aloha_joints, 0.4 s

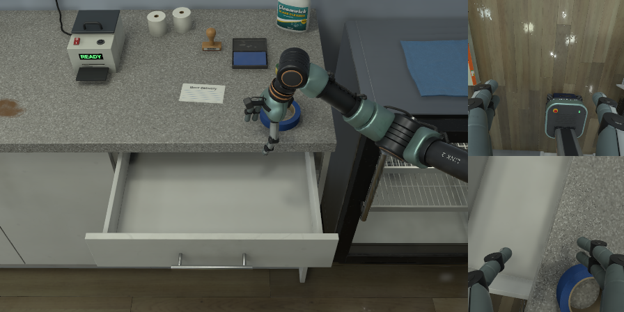R joints 41 53 80 47 -106 60, 561 -571 200, 31 -5 -95, 33 -93 15, 91, tips 0 -57 146, 12 51 147, -12 51 147. L joints 58 0 58 0 -115 90, 657 237 118, 0 0 -100, 0 -100 0, 126, tips 0 75 145, 12 -74 147, -12 -74 147. Torso joints 603. Camera 602 325 1172, 2 -64 -77, -100 -1 -1
[1.004, 0.000, 1.013, -0.002, -2.015, 1.570, 1.00, 0.000, 0.075, 0.145, 0.012, -0.074, 0.147, -0.012, -0.074, 0.147, 0.711, 0.917, 1.398, 0.820, -1.847, 1.043, 0.72, 0.000, -0.057, 0.146, 0.012, 0.051, 0.147, -0.012, 0.051, 0.147, 0.603]

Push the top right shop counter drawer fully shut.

[1.002, -0.001, 1.017, -0.002, -2.018, 1.570, 1.00, 0.000, 0.075, 0.145, 0.012, -0.074, 0.147, -0.012, -0.074, 0.147, 0.788, 0.552, 1.478, 0.305, -1.934, 1.105, 0.49, 0.000, -0.045, 0.146, 0.012, 0.032, 0.147, -0.012, 0.032, 0.147, 0.603]
